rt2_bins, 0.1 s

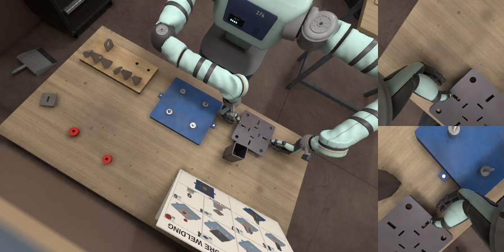R 434 168 36, 1 82 -58, 0 -58 -82, 24, tips 13 21 104, 18 58 105, 3 58 105. L 435 351 37, -1 -82 -57, -1 -57 82, 24, tips 13 -21 105, 18 -58 105, 3 -58 105. Base. Camera 773 46 690, -32 -5 -95, -49 86 12

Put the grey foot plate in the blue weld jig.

0 128 129 127 128 128 128 178 128 128 128 128 128 128 128 128 128 128 128 128 128 128 128 179 128 128 128 128 128 128 128 128 128 128 128 128
